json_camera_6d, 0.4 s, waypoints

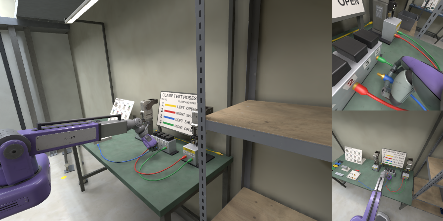R -77 273 1217, 17 78 60, 70 33 -63, 0, tips 17 35 104, 19 59 103, 7 33 70, -8 29 64, -17 31 56. Base. Camera 586, -6 -97 -24
{"arm": {"position": [-0.077, 0.273, 1.217], "rotation": [0.692, -0.525, 0.495, 0.702, 0.330, -0.631], "gripper": 0.000, "thumb": [0.017, 0.035, 0.104], "index": [0.019, 0.059, 0.103], "middle": [0.007, 0.033, 0.070], "ring": [-0.008, 0.029, 0.064], "little": [-0.017, 0.031, 0.056]}, "base": [0.000, 0.000, 0.000]}

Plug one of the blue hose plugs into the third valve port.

{"arm": {"position": [-0.073, 0.274, 1.222], "rotation": [0.687, -0.528, 0.499, 0.708, 0.335, -0.621], "gripper": 0.000, "thumb": [0.019, 0.046, 0.097], "index": [0.021, 0.047, 0.096], "middle": [0.007, 0.032, 0.069], "ring": [-0.009, 0.029, 0.062], "little": [-0.016, 0.031, 0.056]}, "base": [0.000, 0.000, 0.000]}
